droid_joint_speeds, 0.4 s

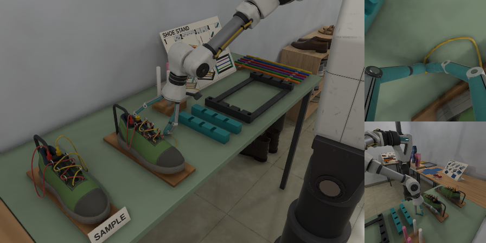R joints 81 43 -122 103 63 -44 -22, 565 -166 814, 17 15 -97, -11 98 14, 83, tips 0 -4 199, 4 3 198, -116 67 179. Torso joints 478. Camera -10 487 1419, 51 -67 -54, -80 -61 1

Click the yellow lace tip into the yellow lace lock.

[0.08, 0.07, 0.03, 0.13, 0.00, -0.11, 0.09, 0.54, 0.000, 0.000, 0.000, 0.000, 0.000, 0.000, 0.000, 0.000, 0.000, 0.000]
